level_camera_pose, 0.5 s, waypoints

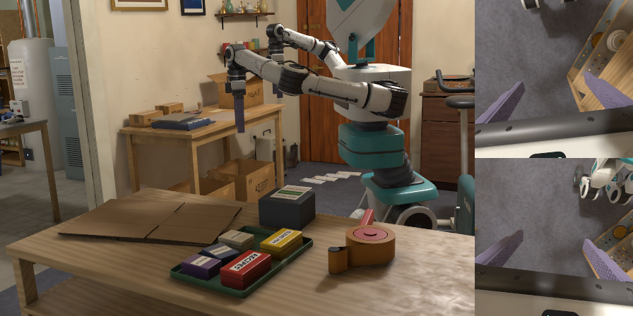R 157 279 2246, 0 100 0, 6 0 -100, 128. L -10 342 1862, 0 100 0, 6 0 -100, 128. Base. Camera 517, -1 24 97, 100 6 0
R539570811500600500506500400128 L497586716500600500506500400128 B500500500

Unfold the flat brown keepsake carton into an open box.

L497586715500600500506500400128 B648517634
